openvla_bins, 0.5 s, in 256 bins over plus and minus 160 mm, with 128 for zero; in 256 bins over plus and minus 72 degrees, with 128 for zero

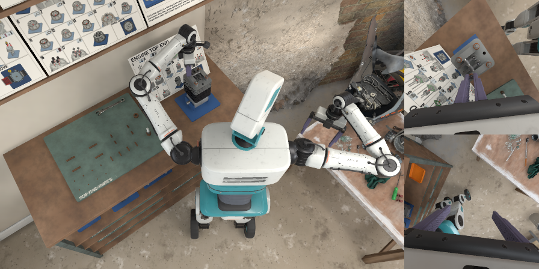R 545 15 1444, -12 60 79, 87 44 -20, 128. L -67 -308 1497, -2 44 90, 14 89 -43, 12. Base. Camera 1465, 2 -45 -89

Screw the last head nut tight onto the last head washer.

128 128 128 128 128 128 255 128 128 128 127 175 221 0 128 128 128
